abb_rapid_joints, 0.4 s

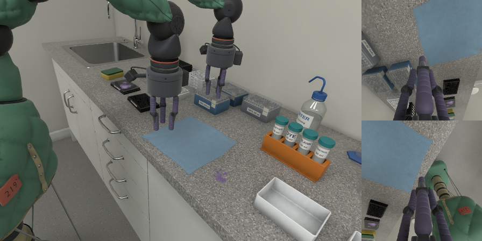R joints -33 40 25 72 -20 56 32, 510 128 1024, 0 0 -100, 25 -97 0, 31. L joints 9 40 9 64 -22 65 -30, 645 324 1041, -1 0 -100, -50 -87 0, 31. Torso joints 289. Camera 593 -351 1335, -7 85 -53, 99 11 6
T_ROB_R: MoveAbsJ [-33.4,40.0,25.4,71.5,-20.3,56.3,32.1], vmax, fine, tool0;
T_ROB_R: g_MoveTo 30.6;
T_ROB_L: MoveAbsJ [9.4,40.5,9.0,64.1,-22.1,65.0,-30.2], vmax, fine, tool0;
T_ROB_L: g_MoveTo 31.0;
Set_torso [289.0];

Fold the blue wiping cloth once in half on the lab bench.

T_ROB_R: MoveAbsJ [-31.9,44.8,27.6,70.2,-22.3,50.5,28.8], vmax, fine, tool0;
T_ROB_L: MoveAbsJ [10.2,47.2,11.1,61.7,-23.5,58.3,-38.6], vmax, fine, tool0;
